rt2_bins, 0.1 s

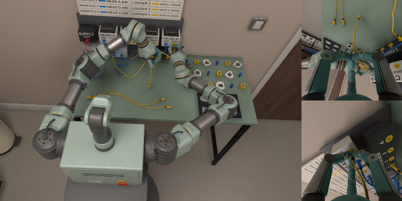R 712 -296 1046, 99 11 -13, -16 86 -48, 5, tips 0 -10 146, 9 5 146, -10 6 146. L 543 -180 1091, 0 -43 -91, 50 78 -37, 0, tips 0 8 134, 6 -4 134, -6 -4 134. Base. Camera -284 -134 2035, 53 -3 -85, 2 -100 5

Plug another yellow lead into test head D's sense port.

0 128 128 128 128 128 128 255 129 119 134 139 134 137 117 136 138 128 128 128 128 128 128 233 128 128 128 128 128 128 128 128 128 128 128 128
